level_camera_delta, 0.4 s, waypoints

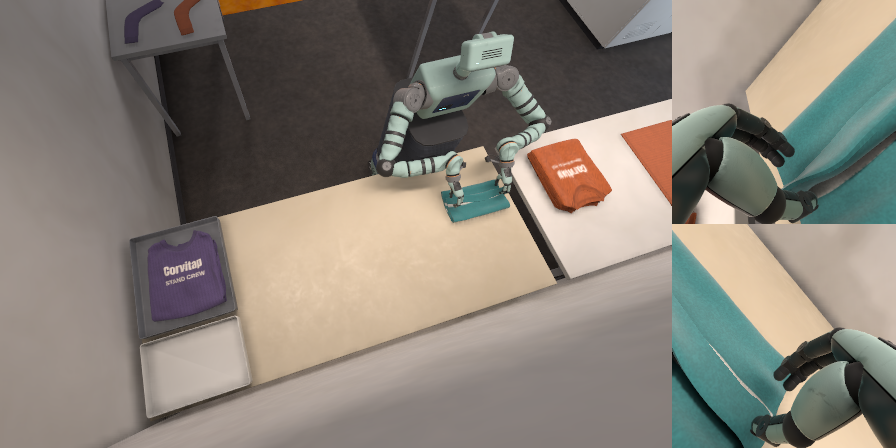R 598 1378 627, 5 99 -16, 33 -17 -93, 36, tips 12 15 104, 18 63 105, 3 64 106. L 826 1377 694, 4 99 -16, -26 17 95, 35, tips 13 -15 104, 18 -63 105, 3 -63 105. Base. Camera 1430, 2 94 34, 100 -3 0

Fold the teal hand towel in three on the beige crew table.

R503478491505500501501t500500500i500500500m500500500 L503478491505500501501t500500500i500499500m500501500 B500500500
